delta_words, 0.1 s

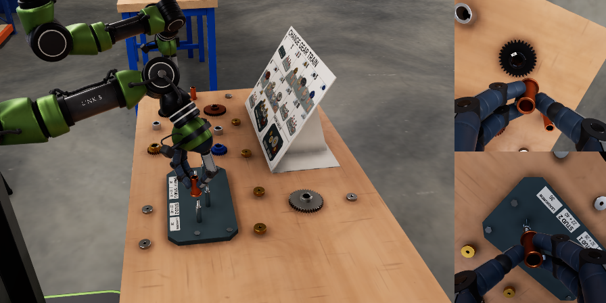R -81 574 791, 0 100 0, -85 0 53, 7, tips 0 -13 144, 12 11 146, -12 11 146. L -202 584 1383, 0 100 0, -39 0 92, 6, tips 0 12 145, 12 -13 147, -12 -10 146. Base. Camera 698, -1 53 85, 100 2 0

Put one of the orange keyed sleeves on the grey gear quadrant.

R right 2 down 5 near 3 cw 1 close 7t500512495i500490497m500491496 L right 8 up 5 near 8 cw 8 close 6t500487494i500514494m500510496 B500500500
